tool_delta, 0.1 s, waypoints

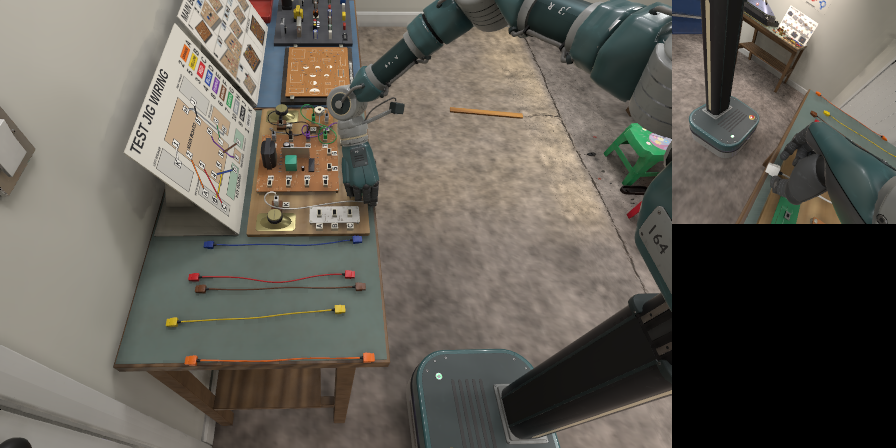R 93 734 592, 17 99 0, 12 -2 -99, 15, tips 15 26 125, 15 67 125, 7 44 74, -10 40 66, -21 39 59. Base. Camera 1550, 1 82 57, 100 -1 0

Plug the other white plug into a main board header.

R499500503498500498500t500501500i501499500m500500499r500500500l500500499 B500500500
